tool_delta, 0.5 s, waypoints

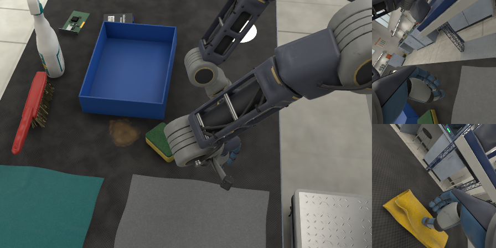R 144 928 714, -4 100 1, 99 5 -11, 27, tips 12 19 104, 18 59 105, 3 59 105, -11 59 102. L 95 801 488, 0 100 0, -67 0 -74, 12, tips 13 -27 105, 18 -52 105, 4 -52 105, -11 -52 102. Camera 953, 1 80 59, 100 -1 0

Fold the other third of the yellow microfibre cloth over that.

R499501510502500500501t500500500i500501500m500501500r500500500 L500500500500500500499t500500500i500501500m500499500r500500500
